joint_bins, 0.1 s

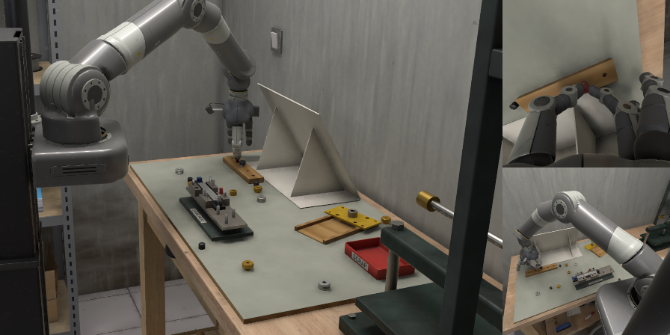R joints -39 60 11 68 -25 57 -37, 555 507 68, 3 8 -100, 30 95 8, 4, tips 0 -15 175, 30 100 174, 0 13 177, -30 97 175. Torso joints 880. Base. Camera 55 -1498 707, 25 91 -32, 97 -25 3

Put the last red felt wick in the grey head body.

128 123 128 132 128 129 129 0 128 128 128 128 127 128 128 128 128 128 128 128 128 128 128 128
